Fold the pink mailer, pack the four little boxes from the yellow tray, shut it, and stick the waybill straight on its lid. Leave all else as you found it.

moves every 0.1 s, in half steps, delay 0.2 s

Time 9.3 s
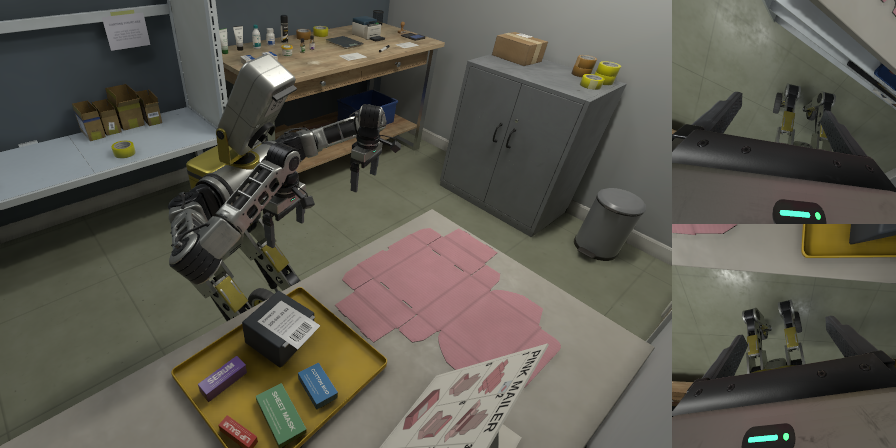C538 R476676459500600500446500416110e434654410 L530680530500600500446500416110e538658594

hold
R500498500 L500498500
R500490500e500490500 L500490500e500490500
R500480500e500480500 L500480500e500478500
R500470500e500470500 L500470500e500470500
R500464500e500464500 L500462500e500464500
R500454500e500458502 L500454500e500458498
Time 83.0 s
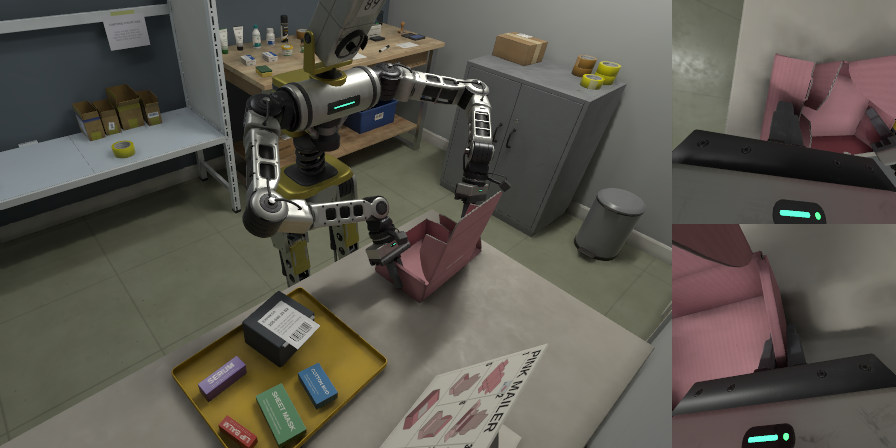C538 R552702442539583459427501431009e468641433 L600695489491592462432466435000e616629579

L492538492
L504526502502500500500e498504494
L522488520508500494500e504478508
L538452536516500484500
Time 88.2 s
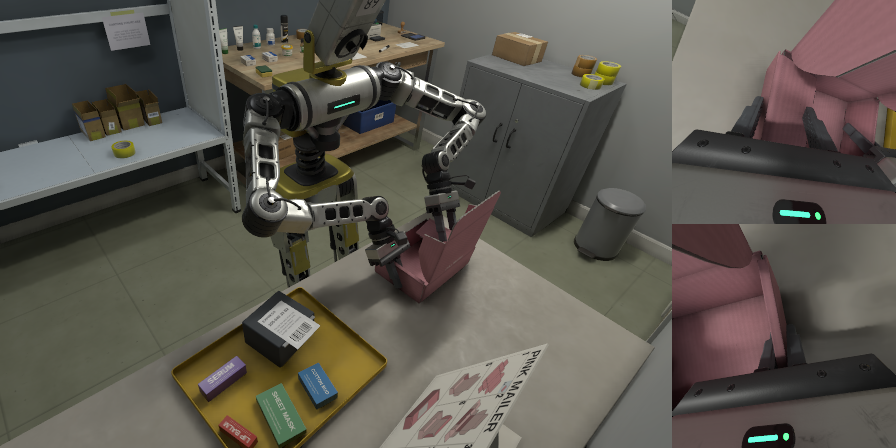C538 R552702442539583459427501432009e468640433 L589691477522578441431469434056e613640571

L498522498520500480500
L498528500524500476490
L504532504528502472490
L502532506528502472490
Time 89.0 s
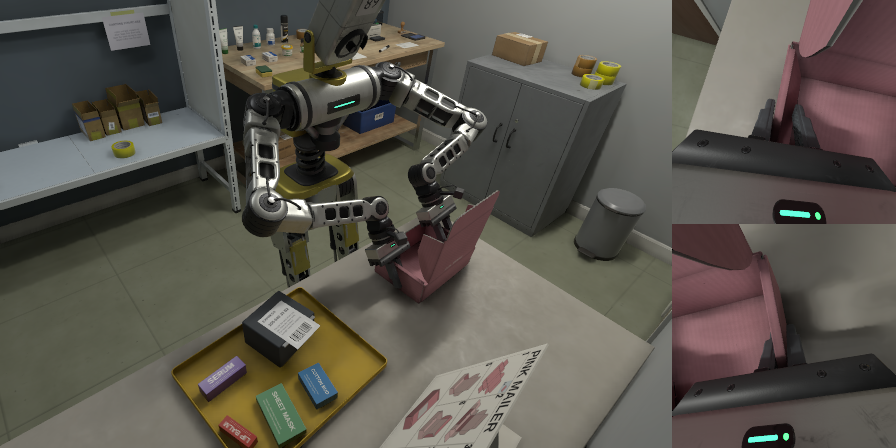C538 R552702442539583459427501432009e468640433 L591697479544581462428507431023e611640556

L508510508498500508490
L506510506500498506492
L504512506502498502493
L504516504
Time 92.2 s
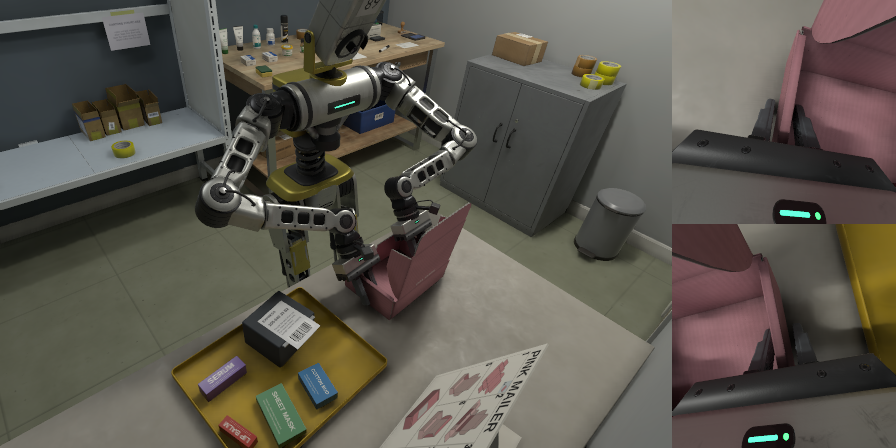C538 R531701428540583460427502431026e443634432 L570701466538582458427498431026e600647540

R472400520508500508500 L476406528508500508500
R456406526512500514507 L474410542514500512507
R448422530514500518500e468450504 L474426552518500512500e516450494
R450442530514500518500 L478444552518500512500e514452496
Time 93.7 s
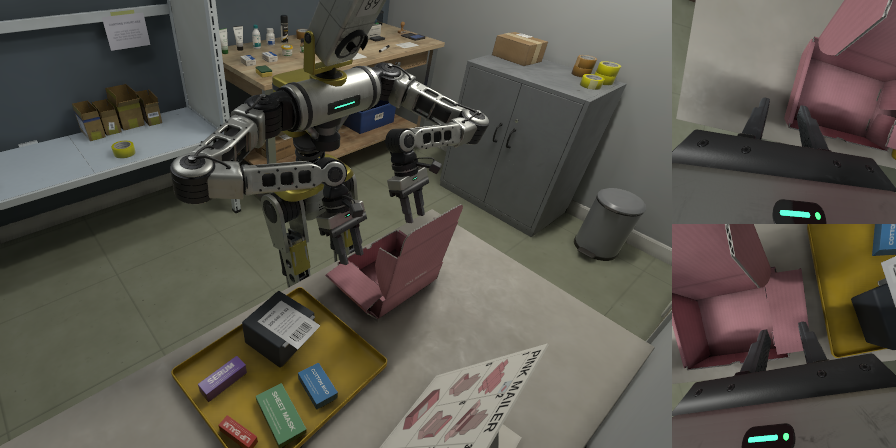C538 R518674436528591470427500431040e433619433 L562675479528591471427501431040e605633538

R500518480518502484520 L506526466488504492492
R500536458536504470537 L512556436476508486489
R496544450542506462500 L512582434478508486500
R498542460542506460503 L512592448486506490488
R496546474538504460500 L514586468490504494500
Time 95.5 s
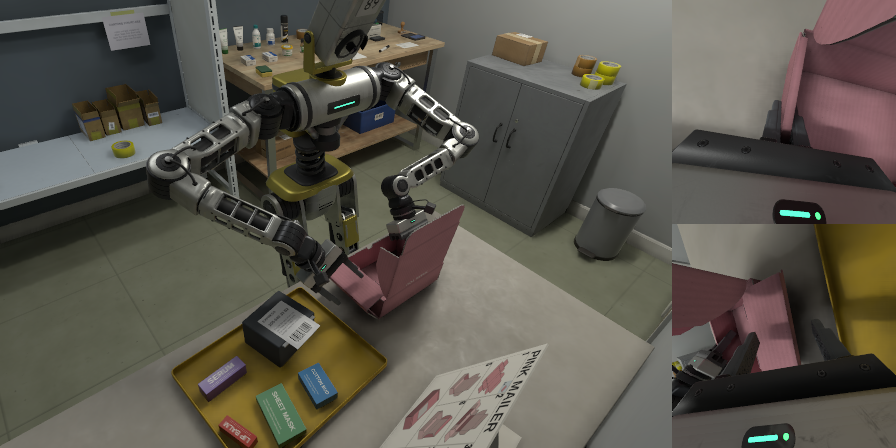C538 R517689425564576506437557447062e417623442 L567701464536581455423498436009e600644537

R524508504496506494500
R522506510494506494500
R524502516492508494500
R530500520488510494500 L500512502500500502500
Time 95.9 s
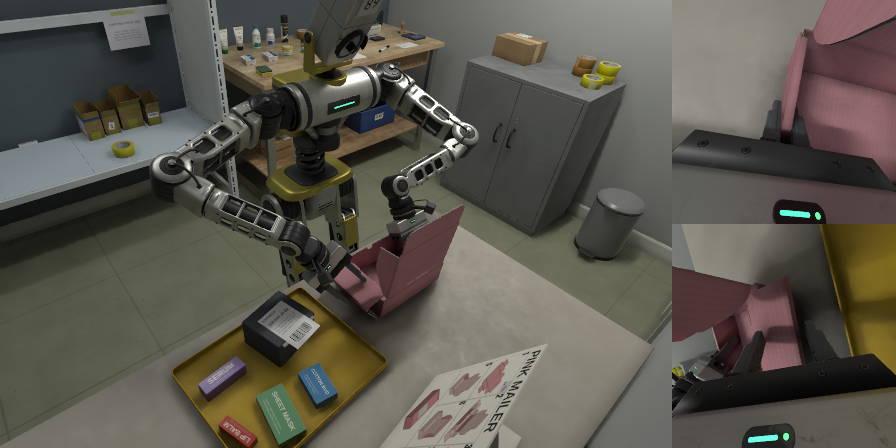C538 R521690426567574501437558448056e419625441 L567701464536581455424498436009e600644537

R530500520482508502500
R528498516474508510500
R524500510468508518500e540514480
R518504508466506524500
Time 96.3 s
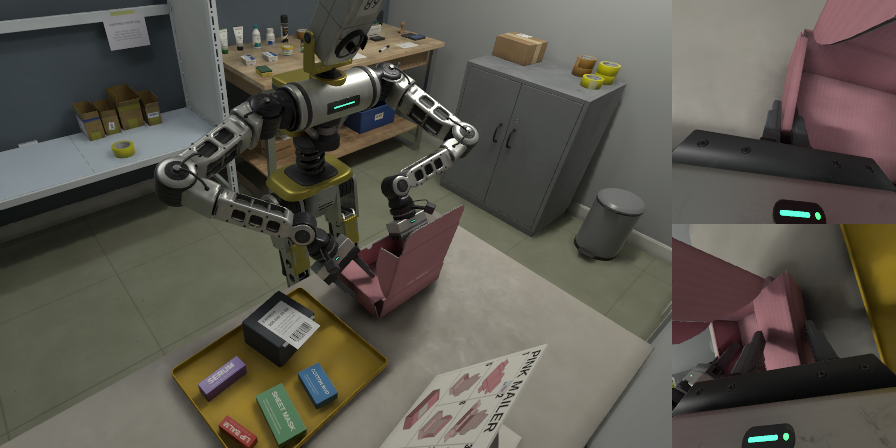C538 R527690430566574487433550444056e422627439 L567701464536581455424498436009e600644537

R512502504476504520500
R506500500
R502500496498500502500
hold
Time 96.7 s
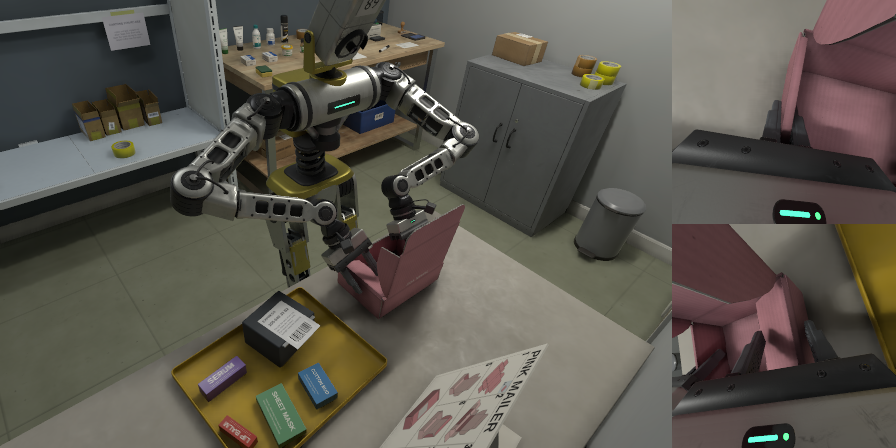C538 R529691431556578472426531440056e430630435 L567701464536581454424498436009e600644537

R502500498
R502500500500500500497
R502506500496500504506
R502514500490500512490
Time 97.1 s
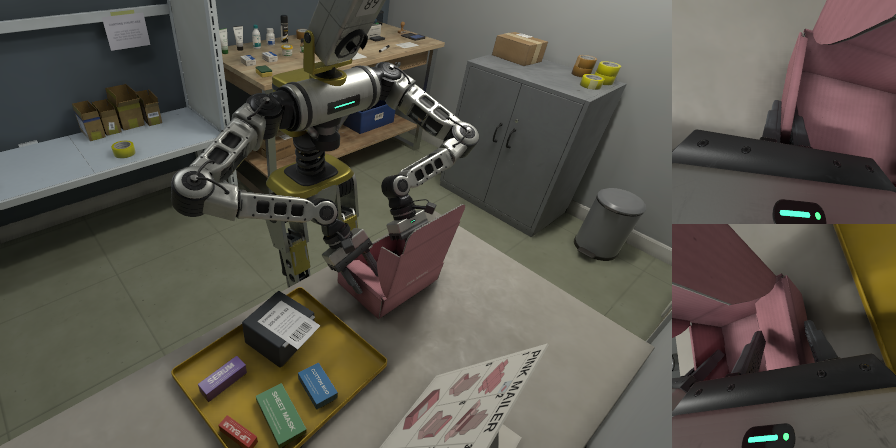C538 R529691431556578472426530440053e430630435 L567701464536581454424498436009e600644537

R500522500484498520500
R500526502482498524490
R496528498478500530490
R496532500476498534485
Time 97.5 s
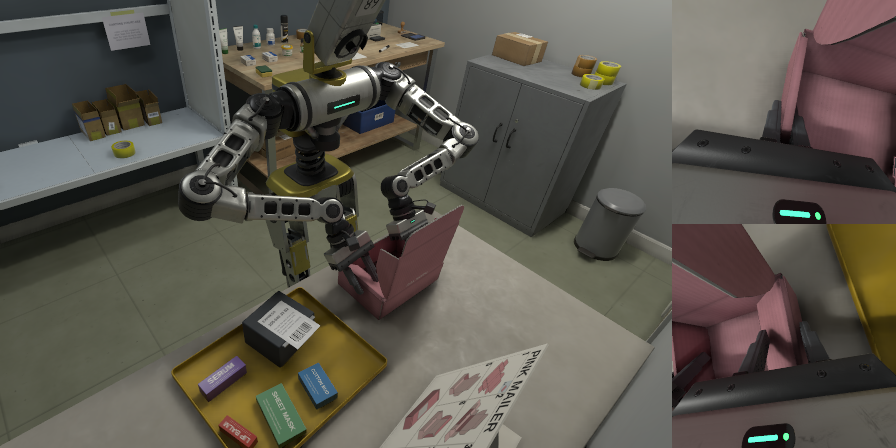C538 R528694430545581462423513437035e436632434 L567701464537581455424499435009e600644537

R492526494482500526500
R494518498496498508487
R494512498504500498500
R496510502508500494500
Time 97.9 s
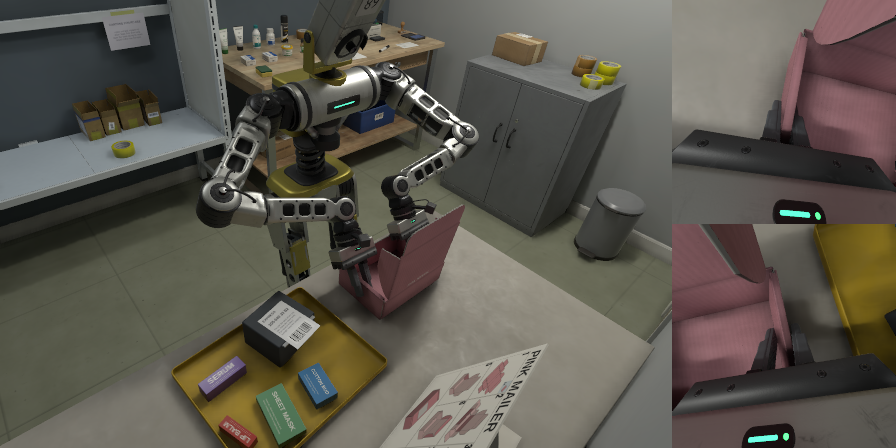C538 R527697428533581452423494436011e443634432 L568701465537581455424499435009e600644537

R496510500508502494496
R494508500508502494500
R494510498
R494514498504502500504
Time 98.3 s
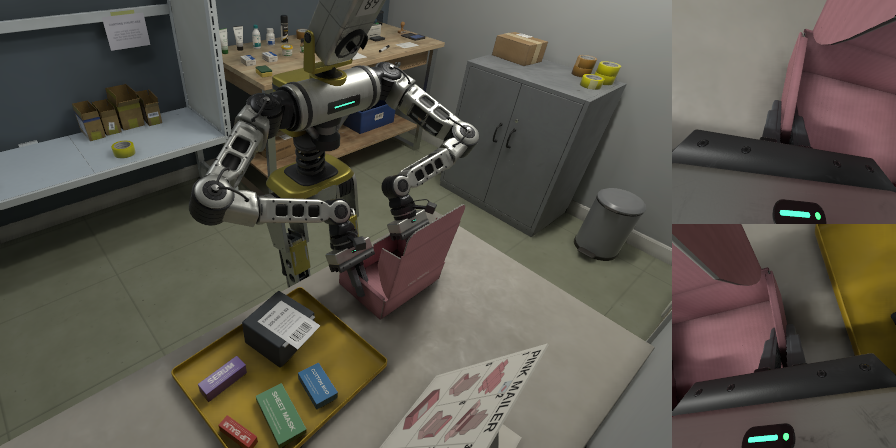C538 R526697428538581456423501436009e439633433 L568701465537581455424499435009e600644537

R494522498
R496524498500500500497
R498524500500500500500
R500524498
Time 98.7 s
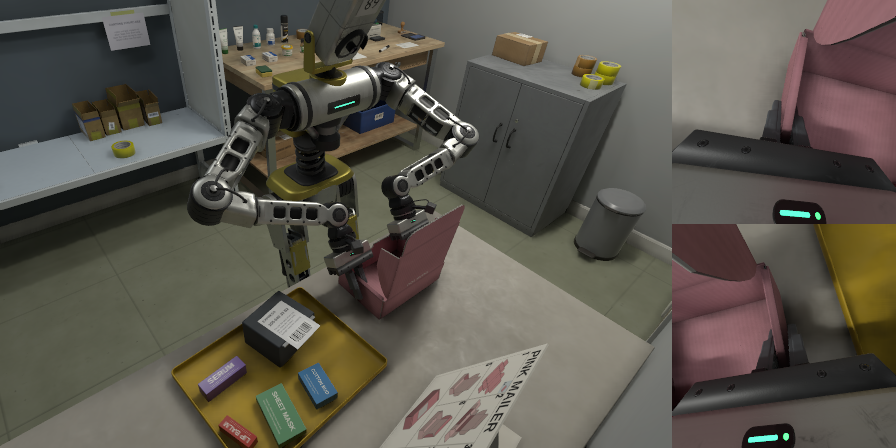C538 R526700428538582456423501436013e439634433 L568701464537581455424499435009e600644537

R500526496
R500530498
R500534498500500500497
R500536496
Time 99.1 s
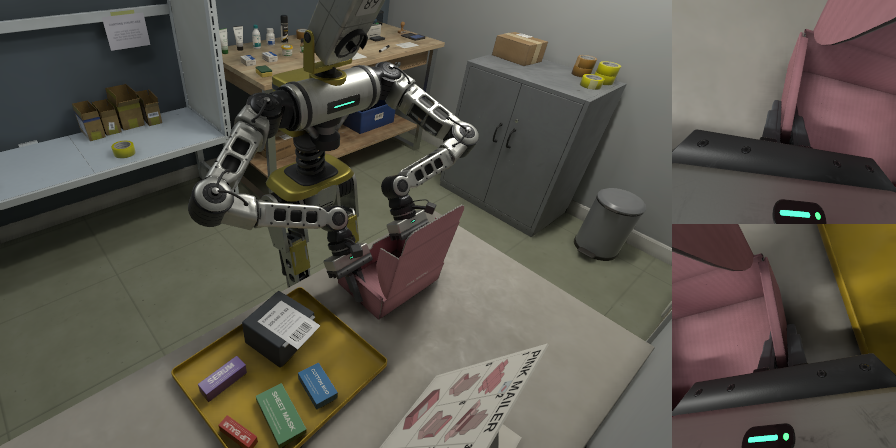C538 R526702428537582456423501436010e439635434 L567701464537581455424499435009e600644537

R500538496
R500538496502500500497
hold
hold
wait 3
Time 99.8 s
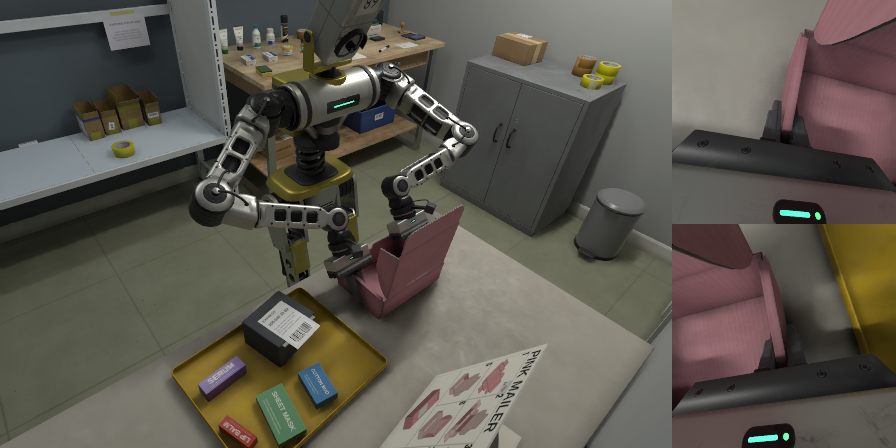C538 R526702428537582456423501436009e439635434 L567701464537581455424499435009e600644537

R500538498502500500504
hold
R500538496500500500507
hold
R500530492496500498506
R500524492
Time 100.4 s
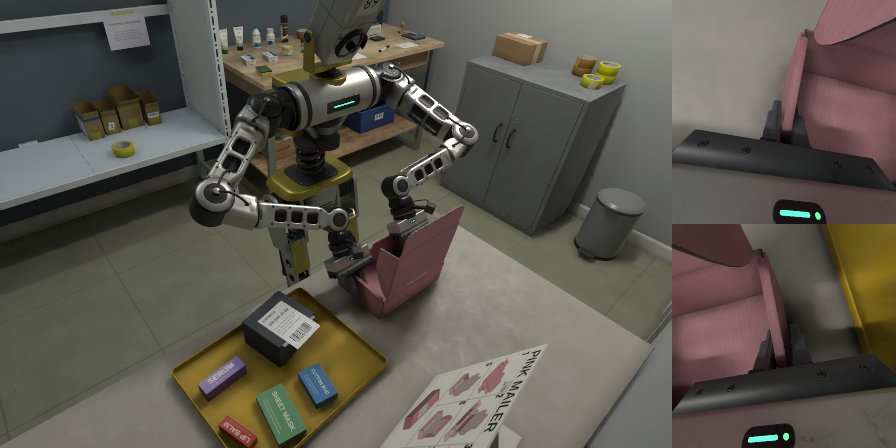C538 R526703429537583458423502436018e440635433 L567701464537581455424499435009e600644537

R500514492494502496504
R498500494
R498484496
R498468500
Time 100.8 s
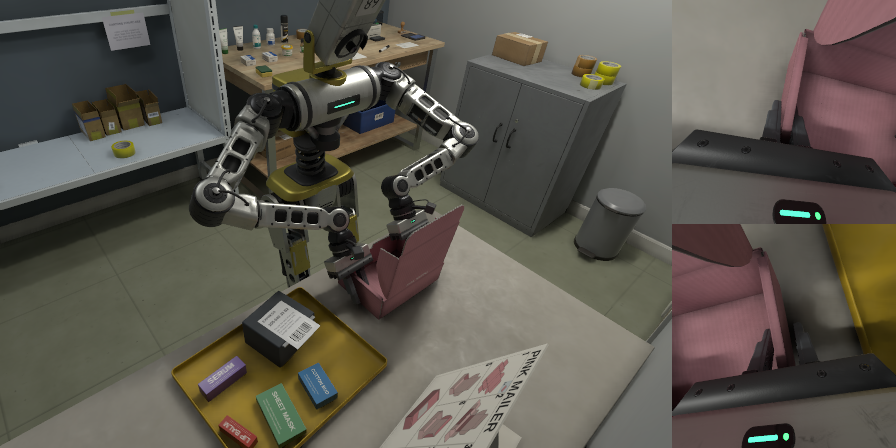C538 R526702429537583458423502436028e439635434 L567701464537581455424499435009e600644537

R498462502
R498478502
R500494500500500500505
hold
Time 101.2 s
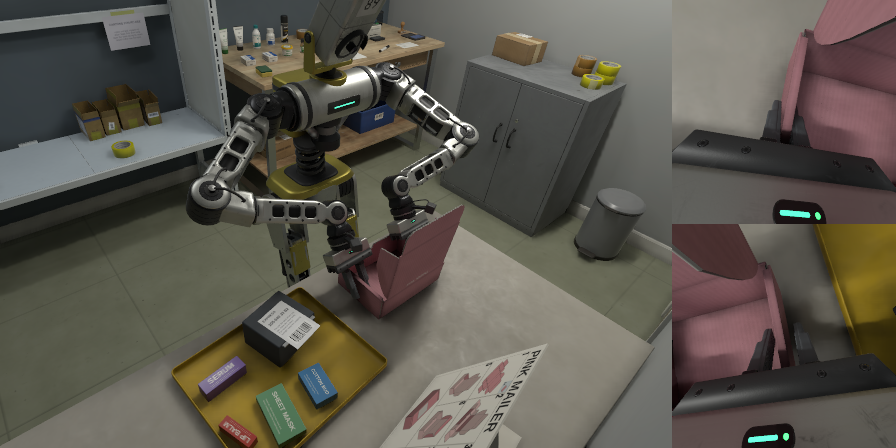C538 R525696429538582456423502436028e437633433 L567701464537581455424498435009e600644537

R502502498500500500497
hold
R500502500
hold
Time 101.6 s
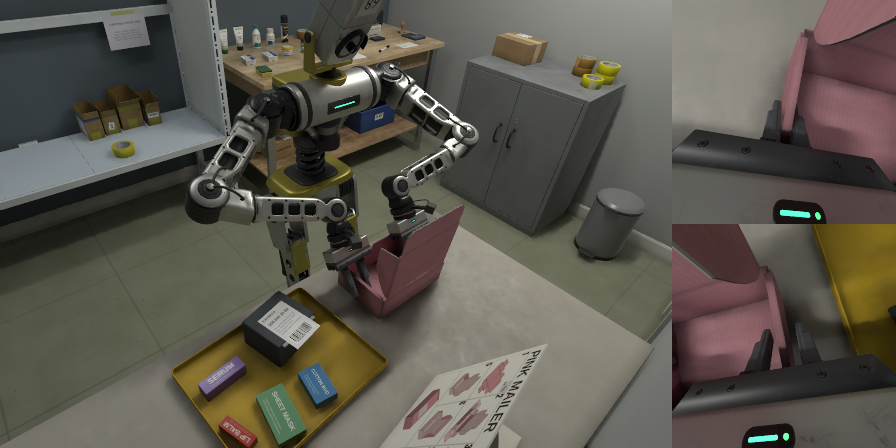C538 R525696429537582456423502437030e438633433 L567701464537581455424498435009e600644537

hold
R496470504502498502500 L502520498500498502490
R488438510506498504505 L508526498
R474426518510498510500e480452498 L510532498500498502514
R462430526514498516510e476452500 L510536498502498502505
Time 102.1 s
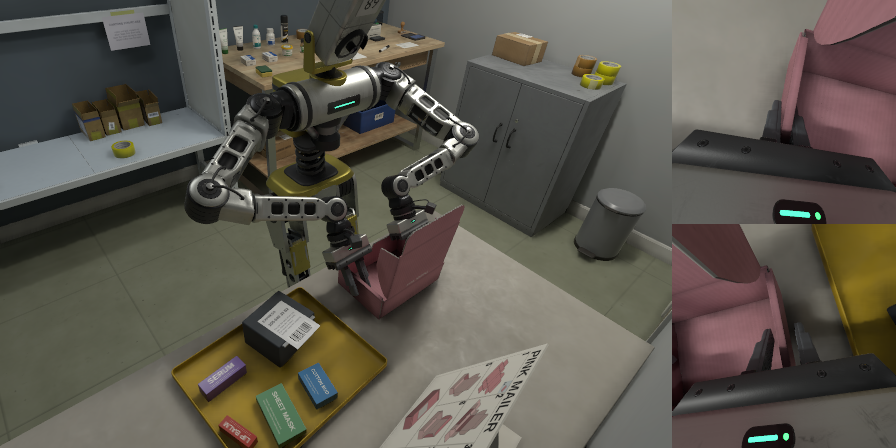C538 R524691430537582457423502436030e436630433 L567701464537581455424498435009e600644537

R456440528516498516500 L508528496500498500500
R458454528516500516500 L510524496500498498508
R474476516 L510520496
L510510496498498496510
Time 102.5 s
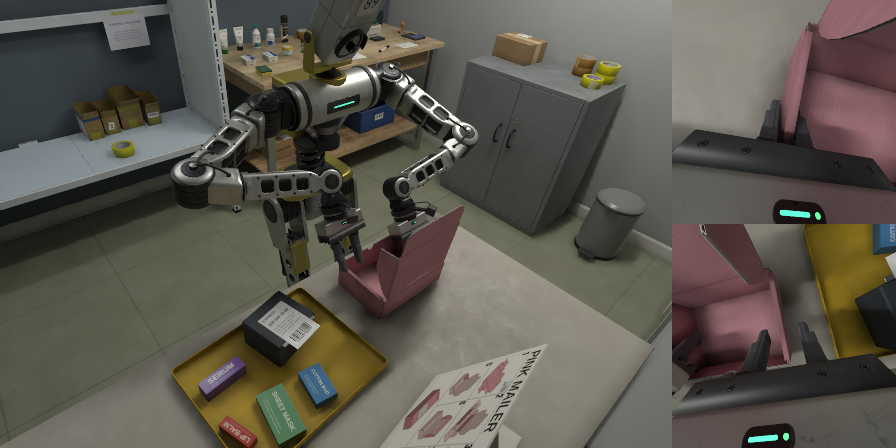C538 R514676437528590468424500435040e430621434 L567703465534583456424497435016e600645537

L510498496
L508480498
L498446508498498498500
L488414518502500502507e512466498
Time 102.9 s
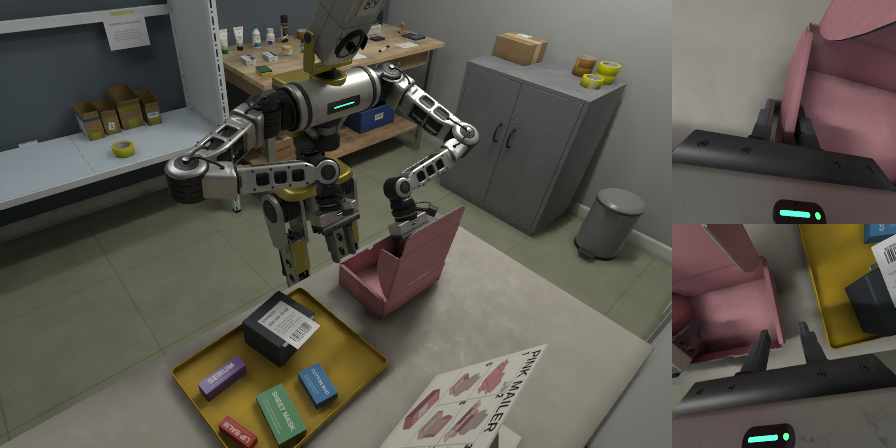C538 R513675437526591469424500435040e430621434 L568702464535583456424498435026e601644537

L480406532510500506500e512464498
L476412544516500510507
L476426552518500512500
L478444552518500512500
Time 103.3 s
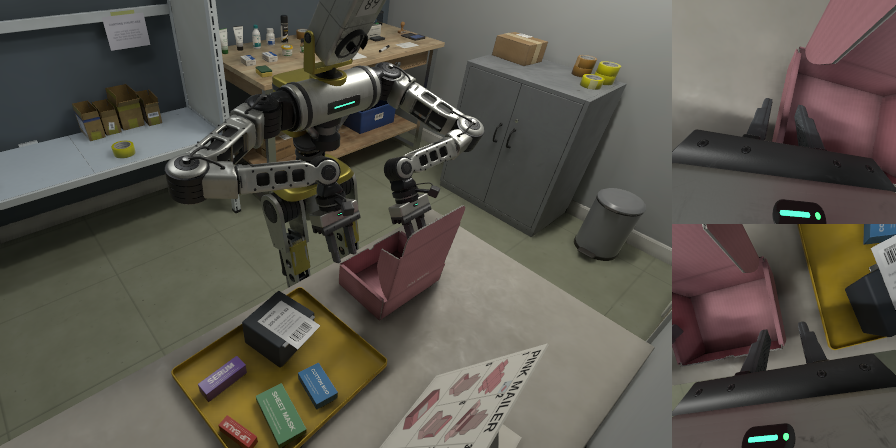C538 R513675437526591469424500435040e430620434 L565684469533585460424498435040e604636537

L486470534512500508500
hold
hold
L500502500502500500500
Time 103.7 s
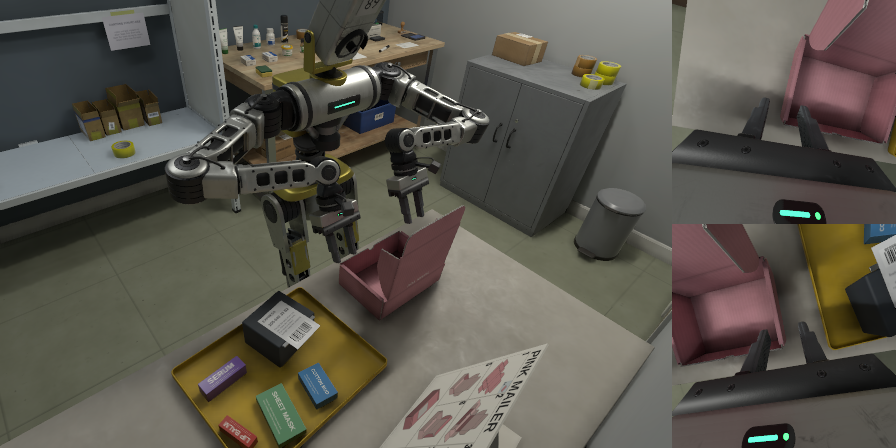C538 R513675437526591469424500435040e430621434 L561674478526591468424499435040e605632537

R500500500 L500500500
hold
hold
hold
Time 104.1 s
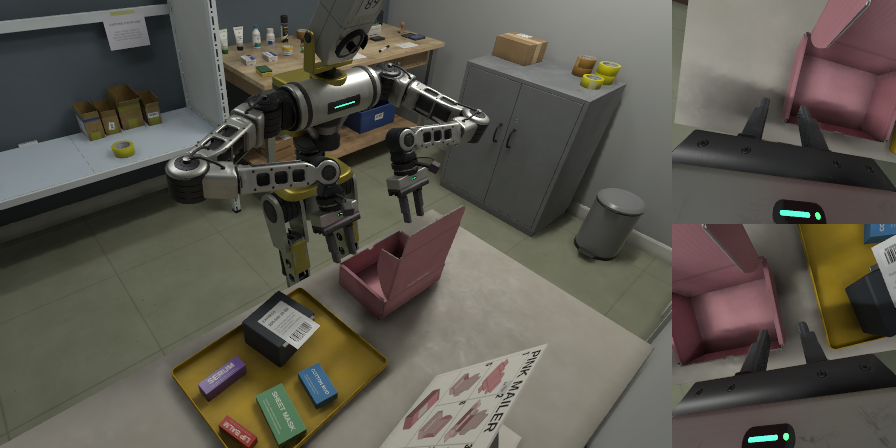C538 R513675437526591469424500435040e430621434 L561674478526591469424500435040e605632537

B497500498
B487500490
B474500479
B461501469
R494498502 L496498502 B450502462
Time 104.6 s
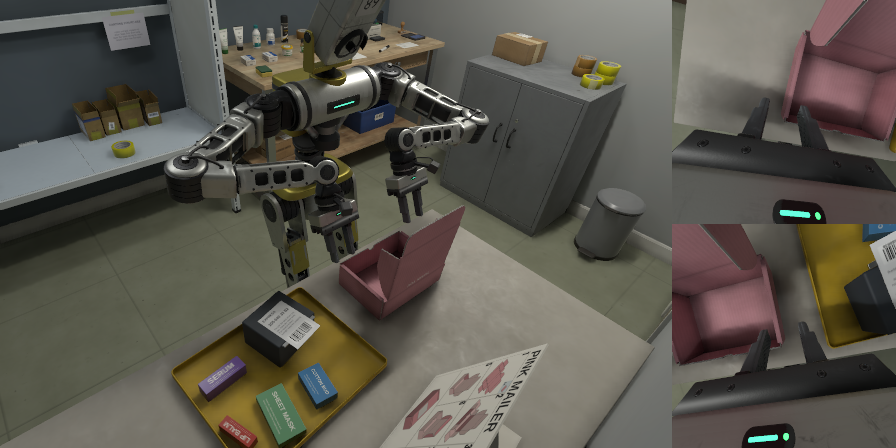C538 R509675439525591468422500437040e423621440 L558675479526591469423500436040e601632538

B442502456
L498500502 B439503452
B439503451
B441503454
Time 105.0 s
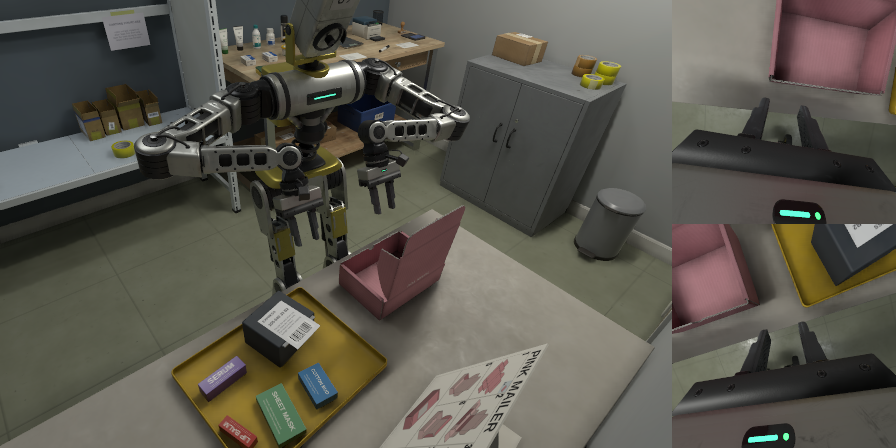C538 R478675459521591465414500448040e395620470 L532674491521591465415500448040e584632543

B447502459
B456501465
B468501474
B481501484
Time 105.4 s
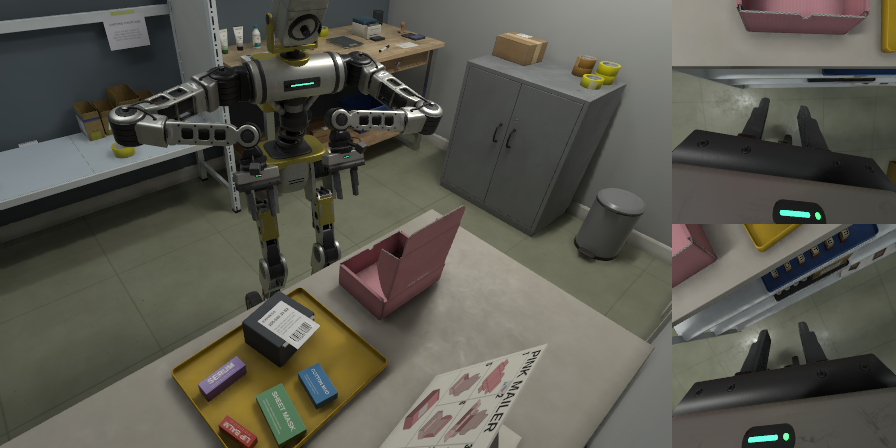C538 R454675478517591462409500458040e371620501 L512674504517591463409500458040e568632550

R504502498 L504502498 B495500492
B509500489
R502502496 B523499476
R500502496 L500502496 B535499459
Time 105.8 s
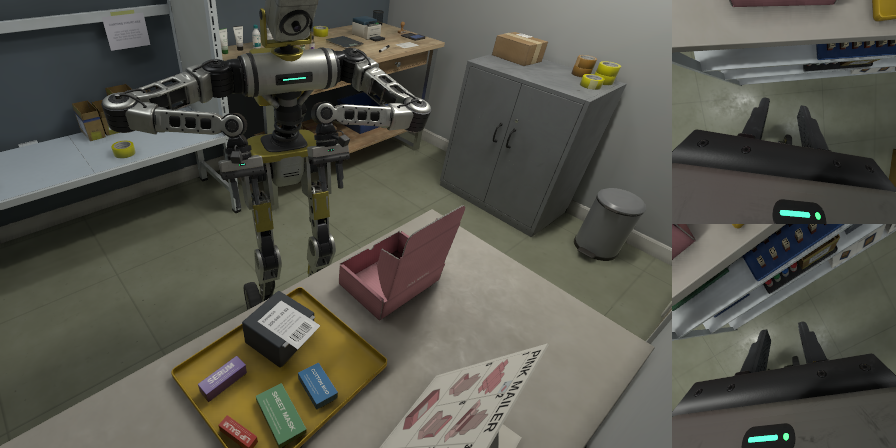C538 R447675485515591461407500463040e367621508 L505674508515591462407500463040e565632549

L498502496 B545498446
R498502498 B552497436
B557496431
B558496430
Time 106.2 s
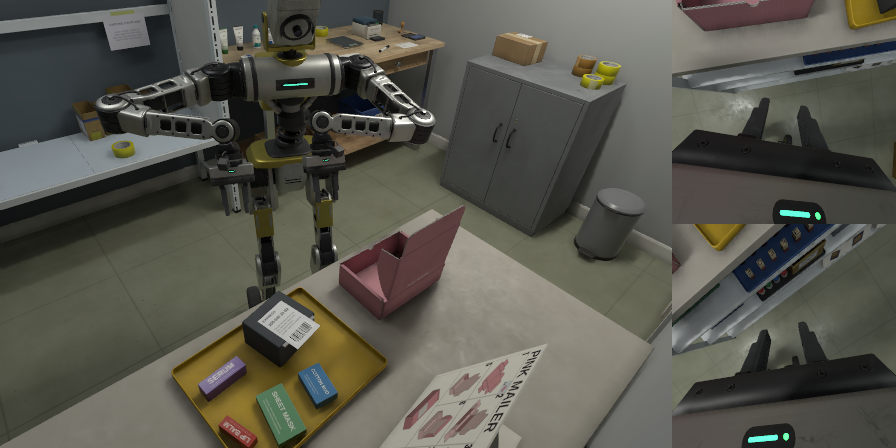C538 R436675470509591460402500478040e360620507 L497674484509591460403500477040e563632517

B555496434
B548497441
B539498452
B528499466
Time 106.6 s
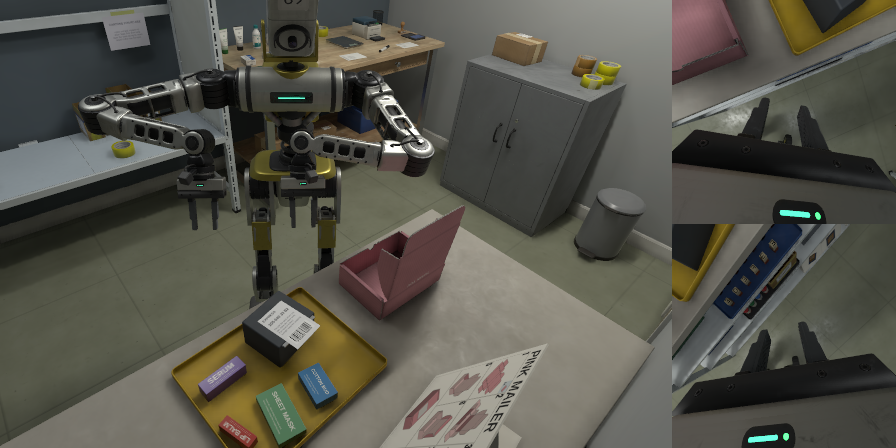C538 R419675456502591459400500496040e351620506 L482675459502591460400500495040e551632475

B515500482
R502498502 L502498502 B504500497
B500500511
B501500522
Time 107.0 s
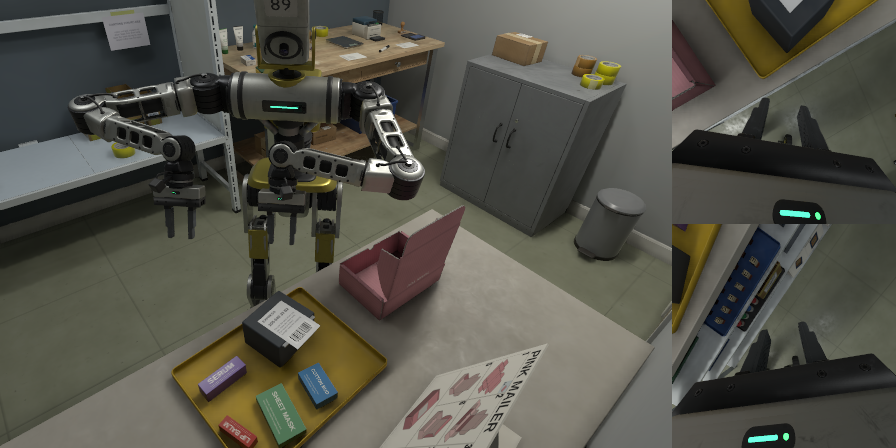C538 R411675451498591459400500504040e348621506 L474675448499591460400500503040e546632462

R502500496 B503500533
L502502498 B504500543
R502500500 B505500552
L502500502 B506501559
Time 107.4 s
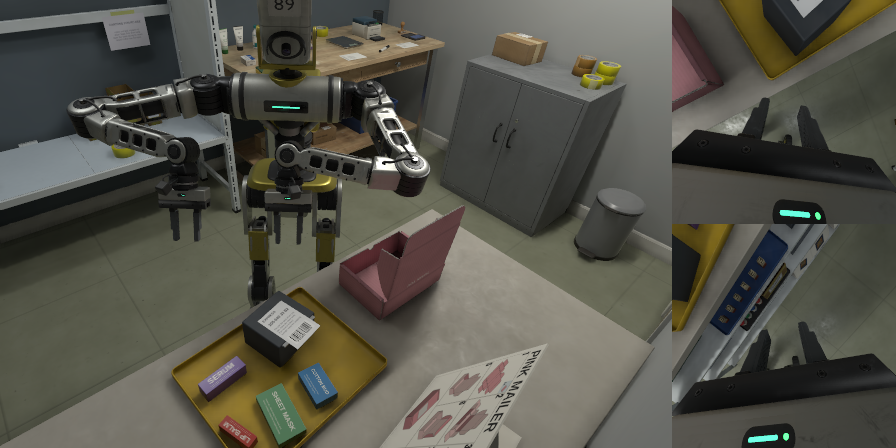C538 R420675445502591459400500495040e352621493 L483674448502591459400500494040e554632469

B507501566
R502500500500498500500 L502500500 B507500572
R502500500 B507500576
B507500578
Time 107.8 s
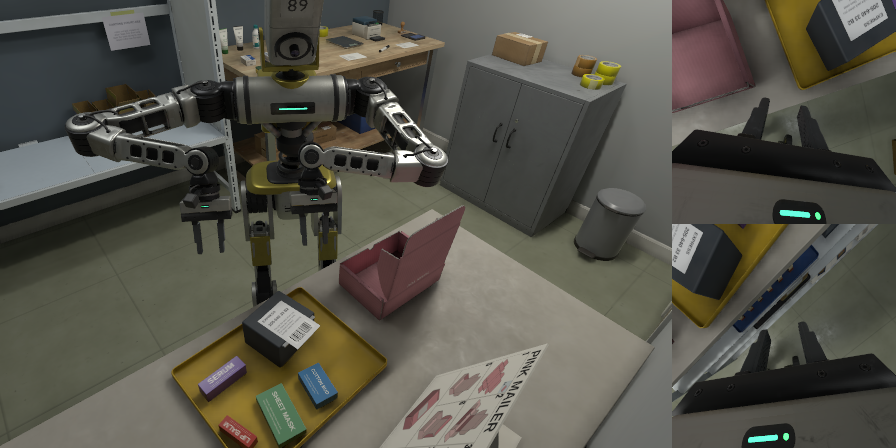C538 R442675434510591460403500475040e366621468 L503675449510591461403500475040e568632484

B507501579
B507501578
B507501575
B506500570
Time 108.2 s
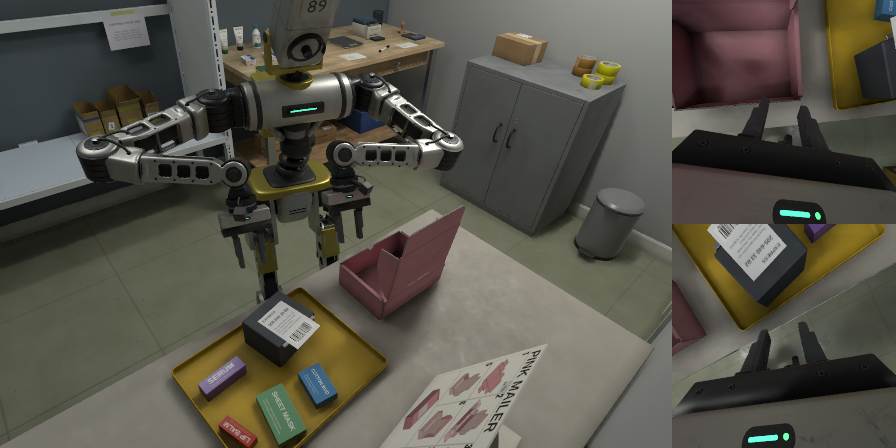C538 R467675427518591463411500455040e388621442 L523674455518591464411500455040e581632506

B506500564
B505500557
B504500548
B503500538
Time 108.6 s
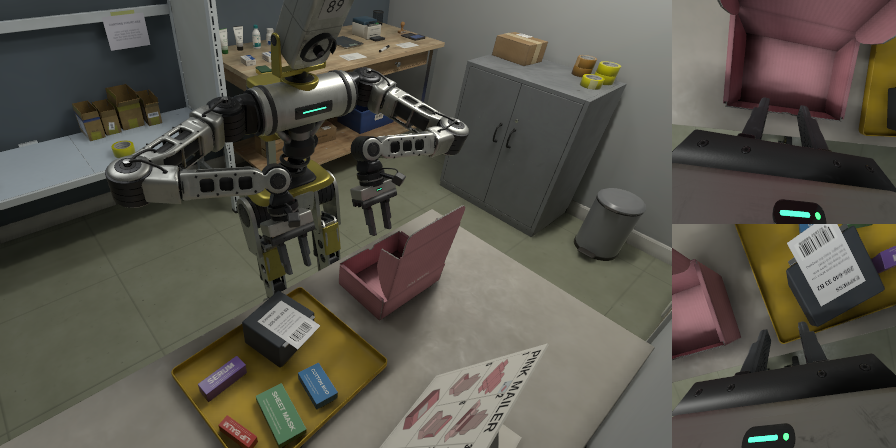C538 R494675426526591468423500436040e410621425 L542674466526591468423500436040e587632525

R498500500 B503500528
L498500498 B502500517
R498500498500502500500 B501500507
hold
